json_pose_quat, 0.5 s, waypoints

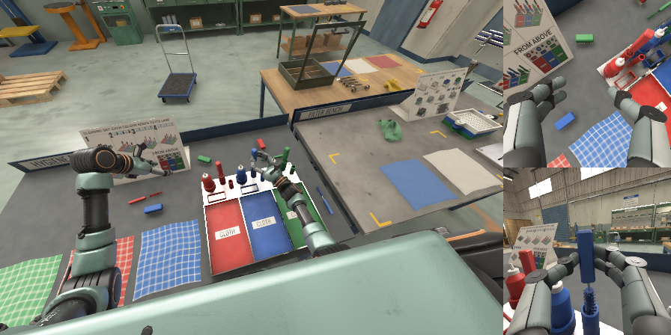R 616 -140 180, 86 49 16, 50 -87 -2, 17, tips 0 -18 145, 12 15 146, -12 16 146. L 575 254 249, 43 -30 -85, -58 -82 0, 61, tips 0 40 145, 12 -38 146, -12 -39 146. Base. Head -12 54. Camera 125 -15 791, 57 -12 -81, -21 -98 0
{"right": {"position": [0.616, -0.140, 0.180], "rotation": [0.201, -0.627, -0.161, -0.735], "gripper": 0.017, "thumb": [0.000, -0.018, 0.145], "index": [0.012, 0.015, 0.146], "middle": [-0.012, 0.016, 0.146]}, "left": {"position": [0.575, 0.254, 0.249], "rotation": [0.083, 0.916, -0.292, 0.263], "gripper": 0.061, "thumb": [0.000, 0.040, 0.145], "index": [0.012, -0.038, 0.146], "middle": [-0.012, -0.039, 0.146]}, "base": [0.000, 0.000, 0.000], "head": [-0.211, 0.942]}

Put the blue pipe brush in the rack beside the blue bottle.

{"right": {"position": [0.616, -0.140, 0.166], "gripper": 0.002, "thumb": [0.000, -0.003, 0.139], "index": [0.012, 0.002, 0.141], "middle": [-0.012, 0.004, 0.142]}, "left": {"rotation": [0.082, 0.916, -0.292, 0.263], "gripper": 0.062, "index": [0.012, -0.039, 0.146]}, "head": [-0.212, 0.942]}
